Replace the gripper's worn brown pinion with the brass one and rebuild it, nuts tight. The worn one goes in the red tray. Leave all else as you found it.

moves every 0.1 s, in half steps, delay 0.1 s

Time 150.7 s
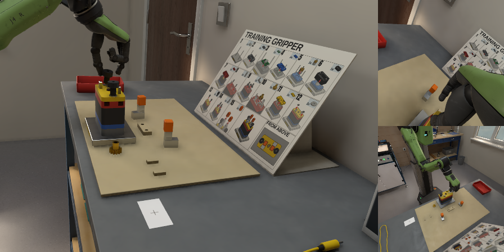C522 R454544457499600500580500560018t519524625i515570625m506543574r490540566e385528400

R529500466500516500500t495500500
R501500462t494503499
R464502463i500499500
R460500491500494500500t500501500
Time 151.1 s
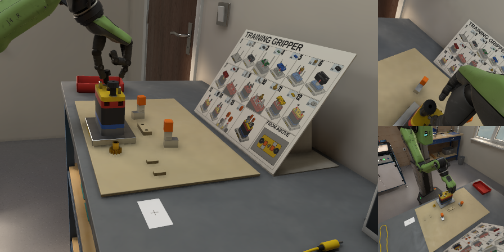C522 R454544449499600500584501554018t514524624i515570625m506543574r490540566e384530394

R475498526500486500500
R474500537500482500500
R471502530500484500500
R497502511500496500500
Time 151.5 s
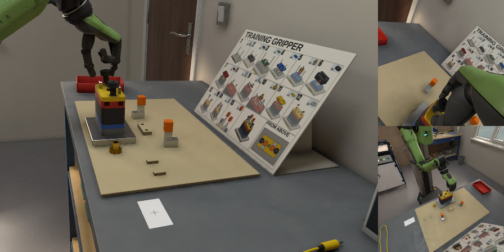C522 R448544454500600500578500563018t515524624i515571626m506543574r490540566e380530398

R532498495500510500500
R533498492
hold
hold
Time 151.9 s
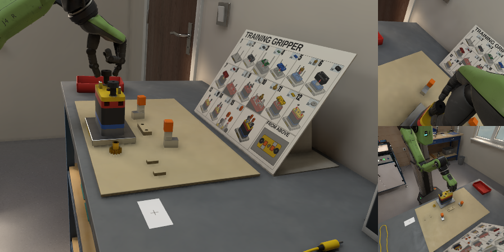C522 R453544454500600500581500559018t515524624i515570625m506543574r490540566e384529398

hold
hold
hold
hold
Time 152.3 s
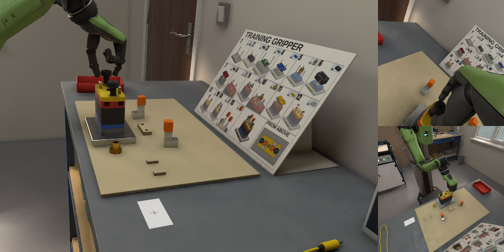C522 R453543454500600500581500559018t515524624i515570625m506543574r490540566e384529398

hold
hold
R500496500
R503478497500502500500
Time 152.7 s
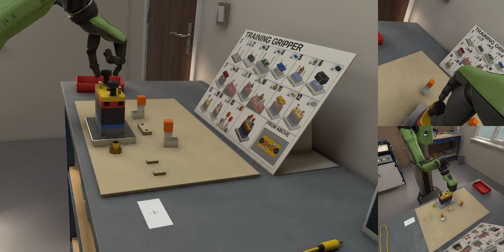C522 R453543454500600500581500559018t515524624i515570625m506543574r490540566e384529398

R507462488500506500500
R516468462500518500500
R526484434500528500500
R532494419500534500500
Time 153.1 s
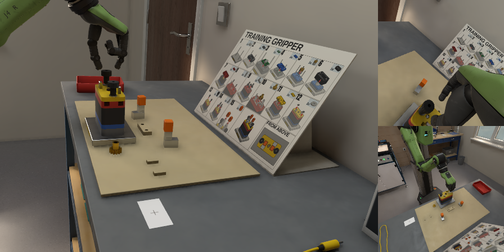C522 R456537446500600500587500549018t515524624i515570625m506543574r490540566e388528394

R532498419500534500500
R524512441500526500500
R516524462500516500500
R507530481
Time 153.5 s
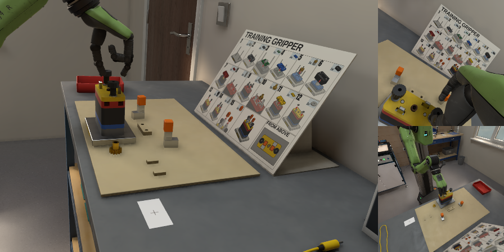C522 R461540433500600501595500531018t515524624i515570625m506543574r490540566e390529383

R502528493
R501518498
hold
hold
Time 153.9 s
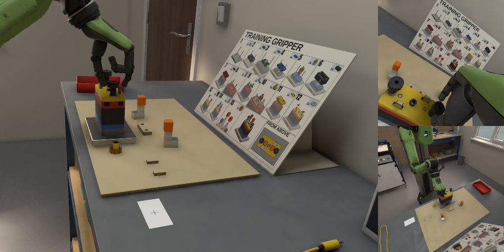C522 R461544432500600500595500531018t515524624i515570625m506543574r490540566e389530382

hold
R511500524500494500500
R522500539500490500500
R515498516500498500500
R506498479500508500500t501506499
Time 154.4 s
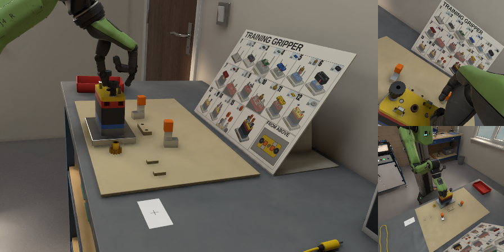C522 R464544437500600500594500535024t515518625i515570625m506543574r490540566e391528386

R513500461500516500500t500508499
R519500459500516500500t496508499
R487500462t494511498
R450502473500500500500t493513498
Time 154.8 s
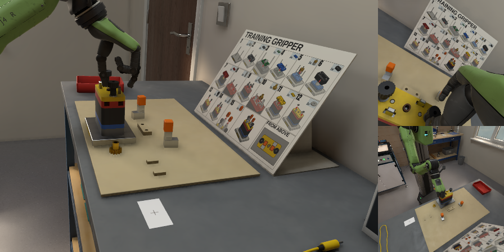C522 R465543430500600500597500525024t517518625i515570625m506543574r490540566e391529380

R455502503500492500500t498505499
R480498531500486500500t501498501
R487498541500482500500t501496501i500499500
R484500543500482500500i501495499
